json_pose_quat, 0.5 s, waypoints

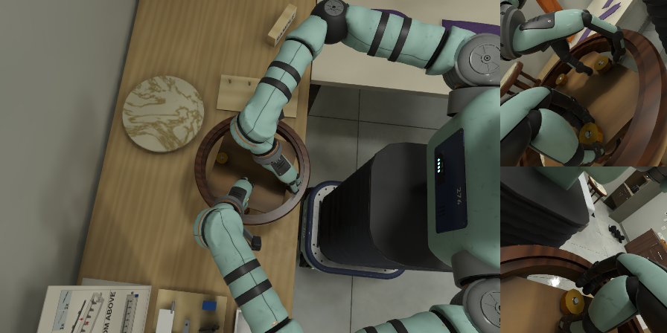R 413 -11 989, 0 1 -100, -76 65 1, 38, tips 13 14 105, 20 65 106, 5 65 105. L 503 48 985, 0 0 -100, 23 97 0, 22, tips 13 -21 104, 20 -56 105, 5 -56 105. Base. Camera 484 191 1841, 1 -25 -97, -99 -11 2
{"right": {"position": [0.413, -0.011, 0.989], "rotation": [0.001, -0.417, 0.909, 0.004], "gripper": 0.038, "thumb": [0.013, 0.014, 0.105], "index": [0.020, 0.065, 0.106], "middle": [0.005, 0.065, 0.105]}, "left": {"position": [0.503, 0.048, 0.985], "rotation": [0.001, 0.113, 0.994, -0.001], "gripper": 0.022, "thumb": [0.013, -0.021, 0.104], "index": [0.020, -0.056, 0.105], "middle": [0.005, -0.056, 0.105]}, "base": [0.000, 0.000, 0.000]}

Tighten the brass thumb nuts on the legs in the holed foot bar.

{"right": {"position": [0.412, -0.011, 0.986], "rotation": [0.000, -0.431, 0.902, 0.004], "gripper": 0.037, "thumb": [0.013, 0.015, 0.105], "index": [0.020, 0.063, 0.106], "middle": [0.005, 0.064, 0.105]}, "left": {"position": [0.502, 0.049, 0.985], "gripper": 0.003, "thumb": [0.014, -0.031, 0.102], "index": [0.019, -0.049, 0.103], "middle": [0.005, -0.050, 0.103]}}
